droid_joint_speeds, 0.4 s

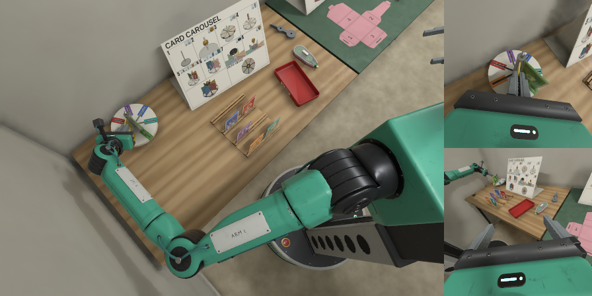R joints -14 39 35 125 -69 85 -48, 400 -342 1037, 34 87 -35, 92 -39 -5, 110. L joints -18 64 24 73 -73 54 -59, 516 740 891, 74 -24 -63, -31 -95 0, 2. Torso joints 655. Base. Camera 45 526 1767, 31 -10 -95, -32 -95 0

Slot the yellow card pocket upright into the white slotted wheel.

[0.00, 0.00, 0.00, 0.00, 0.00, 0.00, 0.00, 0.00, -0.58, 0.05, 0.21, 0.55, -0.66, -0.71, 1.26, 1.00, 0.000, 0.000, 0.000, 0.000]
